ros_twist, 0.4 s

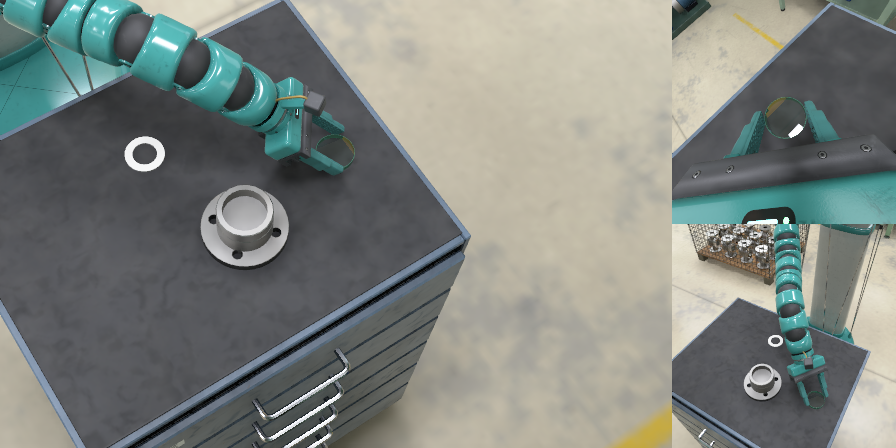R 794 261 885, 40 57 -71, 82 -58 0, 56. Camera 1382 -248 2256, -32 29 -90, 55 83 7

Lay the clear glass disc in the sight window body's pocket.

twist: {linear: {x: 0.002, y: -0.012, z: 0.088}, angular: {x: 0.00, y: 0.00, z: 0.00}}
gripper: {position: 0.053}
